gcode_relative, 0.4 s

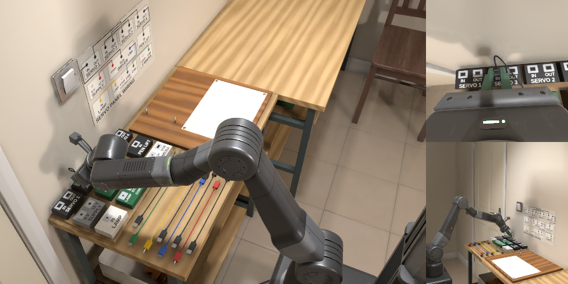R 769 48 66, 64 0 -77, 1 -100 0, 14. Base. Camera 99 615 1045, 27 -63 -72, -91 -40 1

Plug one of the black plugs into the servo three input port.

G91 G1 X-0.5 Y0.2 Z-9.5 A0.0 B0.0 C0.0 S0.3
